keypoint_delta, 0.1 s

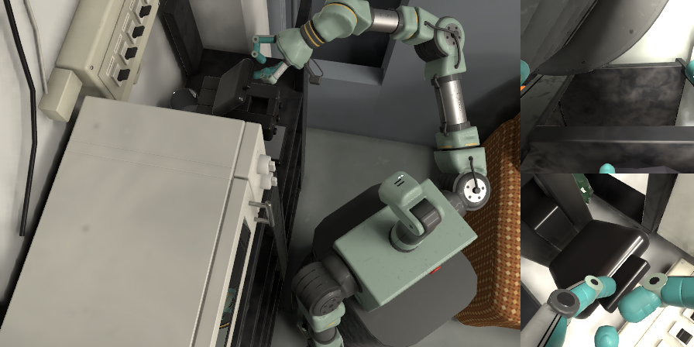R -80 1015 619, -81 53 -26, -51 -85 -16, 9, tips 0 0 146, 16 9 109, -17 9 108. L 29 2015 120, -8 99 9, 25 11 -96, 142, tips 0 82 147, 71 -41 147, -71 -41 147. Camera 2484, -7 94 34, 100 7 0

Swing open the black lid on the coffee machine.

R494495499502504503498497502t500502499i500500500m500500501 L500500500
